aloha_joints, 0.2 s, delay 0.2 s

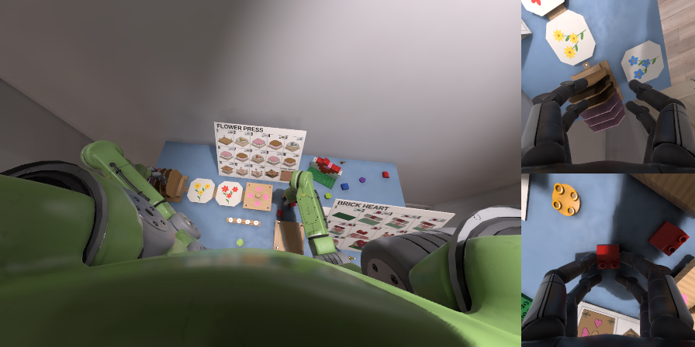R joints -15 -18 18 88 147 106 44, 357 -123 799, 0 0 -100, -45 89 0, 28, tips 18 -22 147, 18 23 148, -18 18 147, -18 -18 147. L joints 53 -28 64 75 58 -146 -21, 291 474 991, -1 0 -100, -89 45 0, 58, tips 19 37 146, 18 -37 147, -18 -37 147, -18 37 146. Torso joints 842. Base. Camera 92 7 1666, 41 4 -91, 11 -99 0
[0.918, -0.487, 1.122, 1.307, 1.012, -2.540, -0.369, 0.46, 0.019, 0.037, 0.146, 0.018, -0.037, 0.147, -0.018, -0.037, 0.147, -0.018, 0.037, 0.146, -0.258, -0.317, 0.311, 1.530, 2.561, 1.846, 0.775, 0.22, 0.018, -0.022, 0.147, 0.018, 0.023, 0.148, -0.018, 0.018, 0.147, -0.018, -0.018, 0.147, 0.842, 0.000, 0.000, 0.000]

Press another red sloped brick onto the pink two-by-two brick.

[0.918, -0.487, 1.122, 1.307, 1.013, -2.540, -0.369, 0.46, 0.019, 0.037, 0.146, 0.018, -0.037, 0.147, -0.018, -0.037, 0.147, -0.018, 0.037, 0.146, -0.251, -0.368, 0.389, 1.621, 2.480, 2.003, 0.778, 0.09, 0.018, -0.012, 0.143, 0.018, 0.010, 0.142, -0.018, 0.008, 0.142, -0.018, -0.009, 0.142, 0.842, 0.000, 0.000, 0.000]
